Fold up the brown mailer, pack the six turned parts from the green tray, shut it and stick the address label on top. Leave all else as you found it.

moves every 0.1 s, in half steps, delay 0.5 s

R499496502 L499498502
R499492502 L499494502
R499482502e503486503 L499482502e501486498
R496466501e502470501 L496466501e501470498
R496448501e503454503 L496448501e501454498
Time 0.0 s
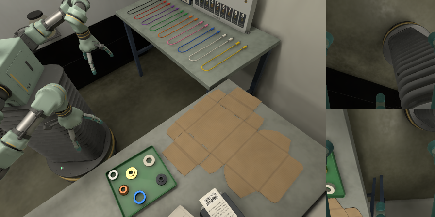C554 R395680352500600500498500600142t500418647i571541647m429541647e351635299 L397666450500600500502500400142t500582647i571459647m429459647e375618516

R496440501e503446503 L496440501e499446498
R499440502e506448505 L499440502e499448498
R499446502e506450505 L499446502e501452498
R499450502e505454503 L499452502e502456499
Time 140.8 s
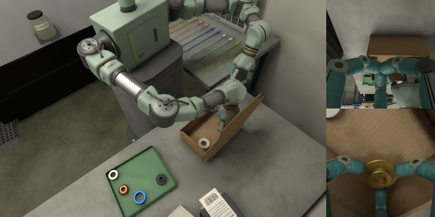C554 R552712367499600500553501585045t500468635i525516633m475515632e487639343 L567684406466588467592523467000t500507632i506497633m495497633e586638496

hold
hold
R496500499t500517493i477486484m525488483
R496496499t500506498i491495496m510496496
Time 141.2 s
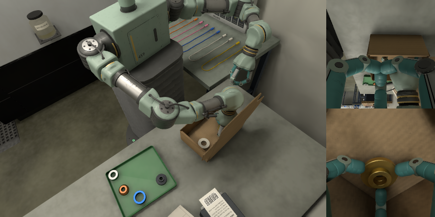C554 R553719367500600500552500585045t500467635i525516633m475515632e487644345 L567684407466588467592523467000t500507632i506497633m495497633e586638496

R496492499t500499501i500500501m499500500
R496488499t500498503i502501500m498501500
R496480501t500497503i503502501m497501501
R496470501t500495505i505503503m496502504
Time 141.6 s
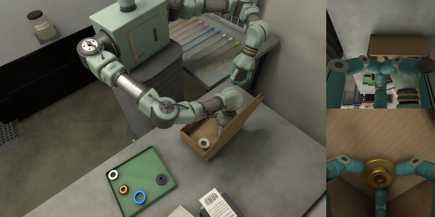C554 R553719367500600500552500585045t500467636i526515633m475515632e487644345 L567684407466588467592523467000t500507632i506497633m495497633e586638496

R496446501t500499502i506503507m494503507
R498422499t500499501i505502506
R496398499t500499500
R491390498502498499500t500499499
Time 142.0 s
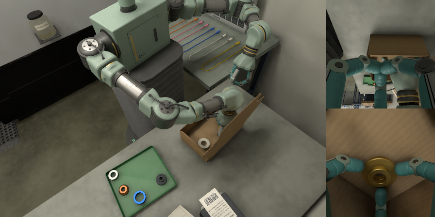C554 R553718367500600500552500585048t500465638i526516633m474516632e487644345 L567684406466588467592523467000t500507632i506497633m495497633e586638496

R472404492502490499500t500500498
R449432482500480500500
R423464473500468500500t500499500
R408486465500460500500t500499501
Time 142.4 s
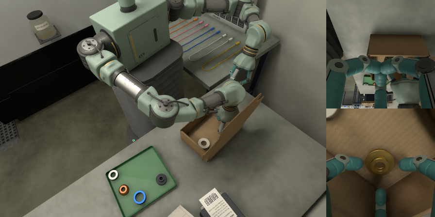C554 R552705367500600499553501585059t500462641i533519640m468519639e487636342 L567684406466588467592523467000t500507632i506497633m495497633e586638496

R399500462501456502500
R396504460501456502500
R395504463501456502500
R397504462500454500500
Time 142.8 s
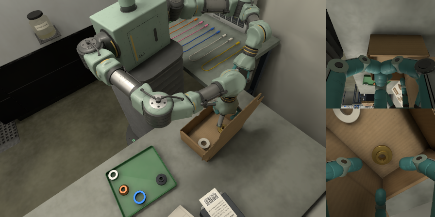C554 R547692365501600500546500589060t500462639i533519640m467519639e484627337 L567684407466588467592523467000t500507632i506497633m495497633e586638496

R399504462501454502500
R406502457501456502500
R416502450501456502500
R428502442500456500500
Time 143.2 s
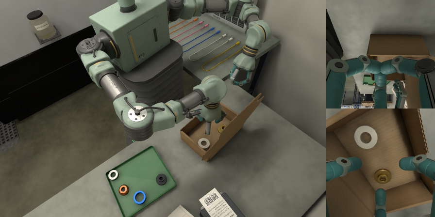C554 R529692358500600500520500598060t500461640i533519640m467519639e470625325 L567684406466588467592523467000t500507632i506497633m495497633e586638496

R435504438500456500500
R441504436500456500500
R441504436500456500500
R441502436500454500500
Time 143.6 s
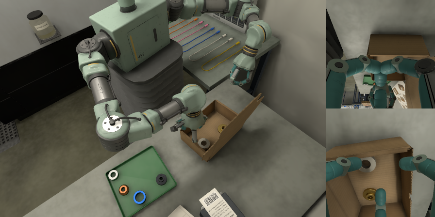C554 R512693350500600500491500600060t500461640i533519640m467519639e453623317 L567684407466588467592523467000t500507632i506497633m495497633e586638496

R441504436500454500500
R441502436498454501500
R441504436498456501500
R441502436498456501500
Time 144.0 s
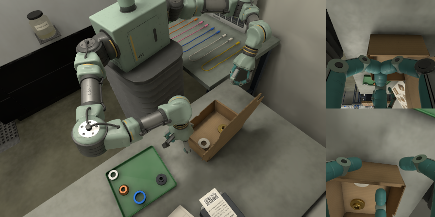C554 R499694337500600500461500592060t500461640i533519640m467519639e435619312 L567684406466588467592523467000t500507632i506497633m495497633e586638496

R443502436500456500500
R443502436500456500500e447484503
R441504436500454500500
R441504436500454500500
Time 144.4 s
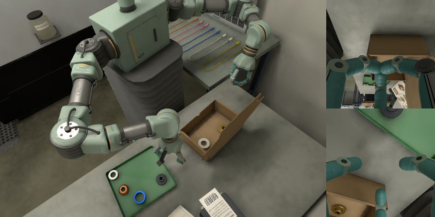C554 R489695326500600500436500577060t500461640i533519640m467519639e422617310 L567684406466588467592523467000t500507632i506497633m495497633e586638496

R442502438500454500500
R442502438500456500500
R444502438498456501500
R443504436498456501500
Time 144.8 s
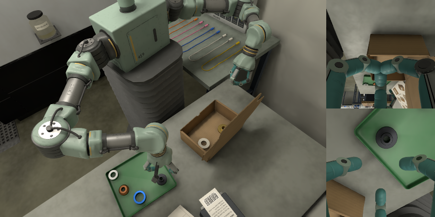C554 R478696314500600500417500556060t500461640i533519640m467519639e411615311 L567684406466588467592523467000t500507632i506497633m495497633e586638496

R444502438498456501500
R445502441500458500500
R455502453500464500500
R467500466500474500500
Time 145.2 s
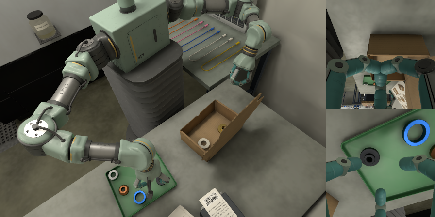C554 R469697303500600501406500534060t500461640i533519640m467519639e404614312 L567684406466588467592523467000t500507632i506497633m495497633e586638496

R482498482
R494498493498494501500
hold
hold
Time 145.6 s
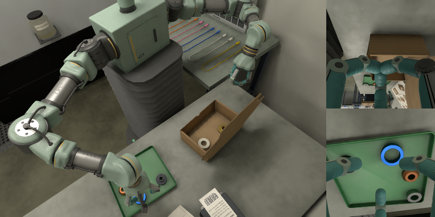C554 R459698292500600500400500508060t500461640i533519640m467519639e397614313 L567684406466588467592523467000t500507632i506497633m495497633e586638496

R499496502
hold
hold
R495512506
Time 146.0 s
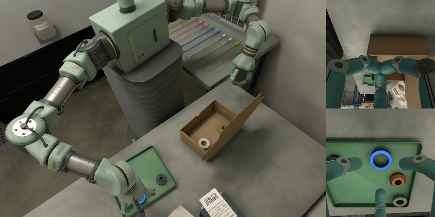C554 R456699288500600500400500498060t500461640i533519640m467519639e395614314 L567684406466588467592523467000t500507632i506497633m495497633e586638496

R493526511
R488548514502500499500
R484558517
R486558515
R490550509
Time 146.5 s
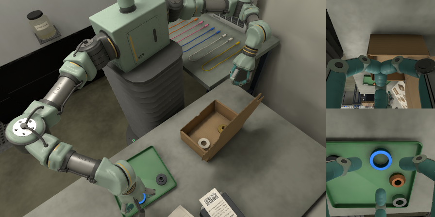C554 R456698288500600500400500498060t500461640i533519640m467519639e395614314 L567684406466588467592523467000t500507632i506497633m495497633e586638496

R497540505
R499534502
R499528502
R499520502e515506495
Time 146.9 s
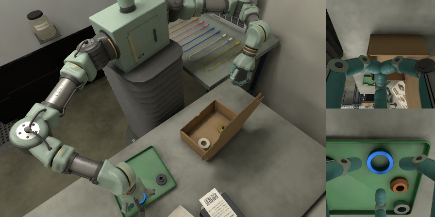C554 R454709291500600501400500498060t500461640i533519640m467519639e395619314 L567684406466588467592523467000t500507632i506497633m495497633e586638496

R499510502 Le502492493
hold
hold
hold
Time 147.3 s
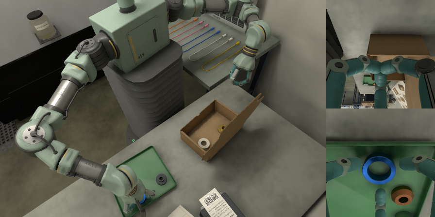C554 R453715291500600501400500498060t500461640i533519640m467519639e396622314 L567684406466588467592523467000t500507632i506497633m495497633e586638496

hold
L498498501500500500500
hold
R501500502t500505496i496497494m504497494
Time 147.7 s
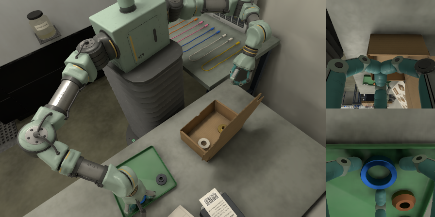C554 R453718291500600500400500498060t500461640i533519640m467519639e397622313 L567683406466588467592523467000t500507632i506497633m495497633e587637496

R501506502t500506493
R501510502t500505494i496498494m504498494
Ri496498497m504498498
Ri496498498m504498499
Rt500499503i499500500m500500499
Rt500507502i489494495m511494495
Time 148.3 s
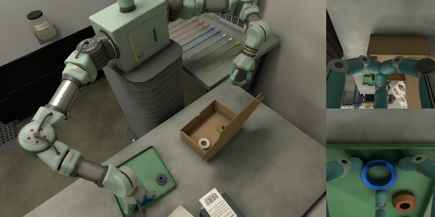C554 R453718291500600500400500498055t500464638i531518637m470517637e397622313 L567684406466588468592523467000t500507632i506497633m495497633e587637496

Rt500517496i479488487m521488486
Rt500525489i472484479m527484479
Ri474485481m526486481
hold
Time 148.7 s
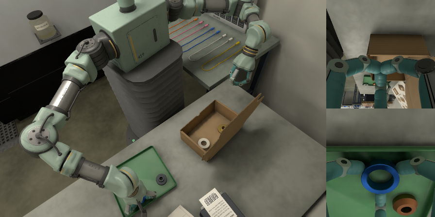C554 R454719291500600501400500498048t500466634i528516633m473515633e398623313 L567684406466588468592523467000t500507632i506497633m495497633e587637496

Ri475484482
Rm527486481
hold
hold
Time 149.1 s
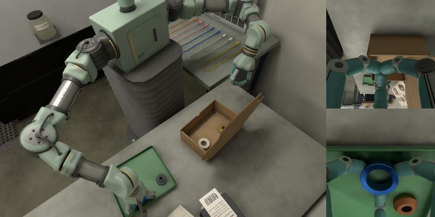C554 R454719291500600500400500498044t500469636i525515632m474514632e398623313 L567684406466588467592523467000t500507632i506497633m495497633e587637496

R496496501
R498490501
R498476501
R501460502t500523488i476483483m527487482
R504444507500502500500
R512434513500504500500
R530432531500508500500
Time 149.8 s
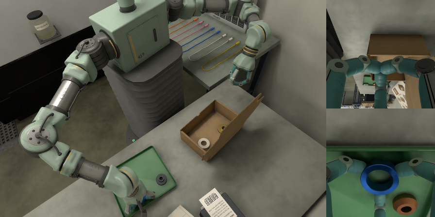C554 R453719291500600501400500498044t500469636i525516632m474514632e397623313 L567684406466588468592523467000t500507632i506497633m495497633e587637496

R548438550500514500500
R566444568500518500500
R577448577500520500500
R580450580500522500500
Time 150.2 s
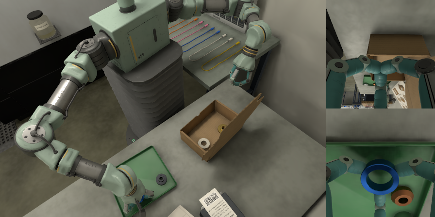C554 R453714291500600500400500499044t500469636i525516632m474514632e396620314 L567684406466588468592523467000t500507632i506497633m495497633e587637496

R581452582500522500500
R581452582500522500500
R581454582500522500500t500523487i476482483
R580458580502522499500
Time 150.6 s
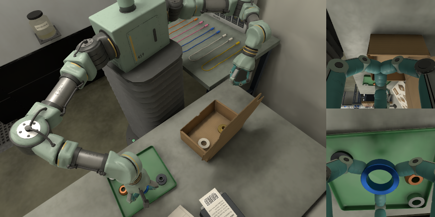C554 R463702300500600500400500508044t500470636i525516632m474514632e400615313 L567684406466588468592523467000t500507632i506497633m495497633e587637496

R581464582502522499500
R582478584502522499500
R584492585500522500500
R584504585500524500500
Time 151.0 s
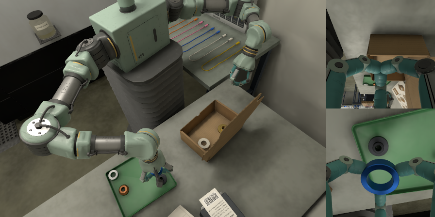C554 R478693315500600500402500522044t500470636i525516632m474514632e413611311 L567684406466588468592523467000t500507632i506497633m495497633e587637496

R586506585500524500500
R585510587502524499500
R586508585500522500500t500524486m526486484e612516533
R584510585500522500500e610514540
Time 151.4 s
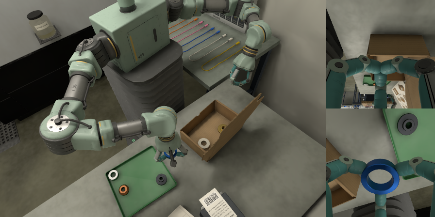C554 R493688330500600500406500535044t500470636i526515633m475515632e430611311 L567684406466588468592523467000t500507632i506497633m495497633e587637496

R579508581499522498500e603516544
R564508566501518498500
R545504547501514498500 L498496501
R522500525
